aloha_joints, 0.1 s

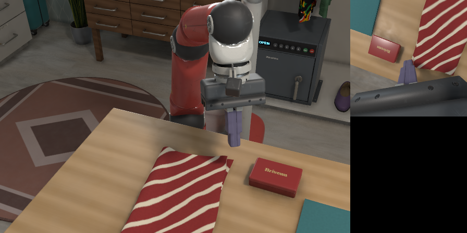R joints -25 14 13 49 -4 100 3, 469 267 955, 24 15 -96, 54 -84 0, 0. Torso joints 188. Camera 1106 435 1520, -72 -33 -61, -39 92 -3
[-0.431, 0.253, 0.227, 0.860, -0.078, 1.739, 0.053, 0.00, 0.188]

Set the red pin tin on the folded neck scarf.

[-0.439, 0.257, 0.226, 0.857, -0.085, 1.739, 0.071, 0.00, 0.188]
